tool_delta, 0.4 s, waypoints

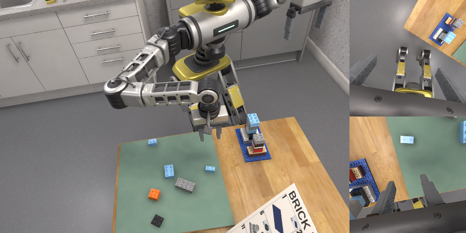R 37 695 553, 0 100 0, -100 0 -9, 46. L 354 437 744, 0 100 0, -92 0 -40, 110. Base. Camera 823, -9 72 69, 99 13 0

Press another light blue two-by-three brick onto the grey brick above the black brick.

R547644544500500499500 L500500500500500500500 B500500500
